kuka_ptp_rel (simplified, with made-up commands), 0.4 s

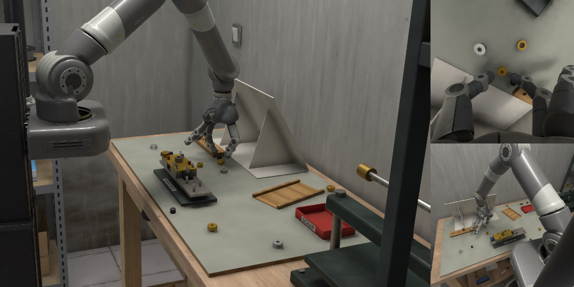R joints -19 46 12 98 -26 43 -99, 559 275 65, 0 1 -100, -61 79 0, 33, tips 0 -29 176, 30 122 160, 0 27 178, -30 124 157. Torso joints 883. Base. Camera 55 -1498 707, 25 91 -32, 97 -25 3

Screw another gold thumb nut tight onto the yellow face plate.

PTP_REL {A1 -0.10, A2 0.53, A3 -0.10, A4 -0.10, A5 -0.03, A6 -0.51, A7 0.29}
GRIP(36.7)
SET_thumb({thumb_x 0.0, thumb_y -2.1, thumb_z 0.0})
SET_middle({middle_x 0.0, middle_y 1.9, middle_z 0.1})
